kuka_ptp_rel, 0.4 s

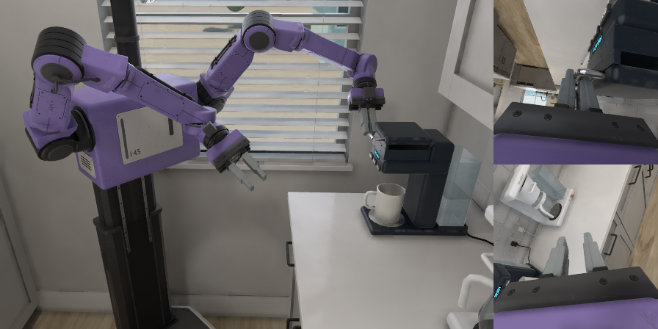R joints 143 5 59 118 43 74 130, 506 43 290, 88 7 -47, -18 -87 -46, 27. L joints 144 5 -51 88 -138 98 35, 542 458 311, 52 -49 -70, 69 72 1, 10. Torso joints 844. Camera 1082 -519 727, -66 61 -44, 68 73 0

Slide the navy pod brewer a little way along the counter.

R: PTP_REL {A1 -2.94, A2 -2.18, A3 -0.61, A4 -0.79, A5 -9.11, A6 -7.86, A7 -1.95}
R: GRIP(20.0)
L: PTP_REL {A1 4.00, A2 -7.07, A3 1.00, A4 10.32, A5 2.81, A6 -2.24, A7 -0.98}
L: GRIP(0.3)
